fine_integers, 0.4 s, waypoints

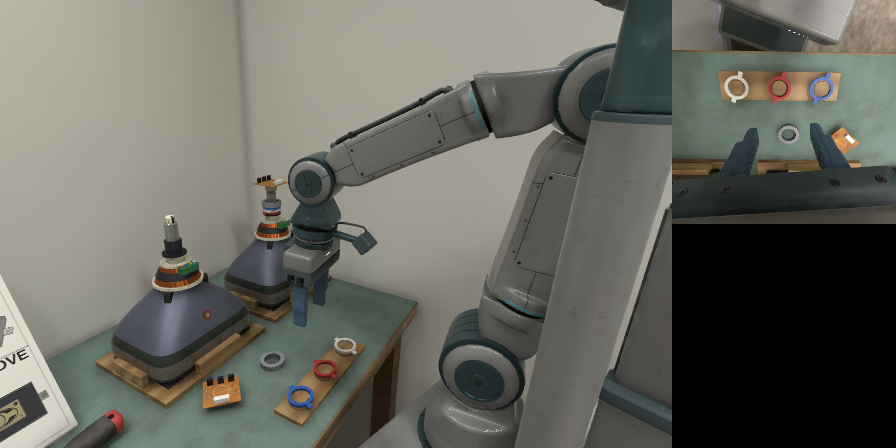R 297 143 899, 6 2 -100, -40 91 0, 58. Camera -140 489 1247, 69 -64 -33, -67 -74 2
29691,14312,89946,-6368,30132,139,5797

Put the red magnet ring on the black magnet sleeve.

27579,12774,82148,-7064,30635,25,5797
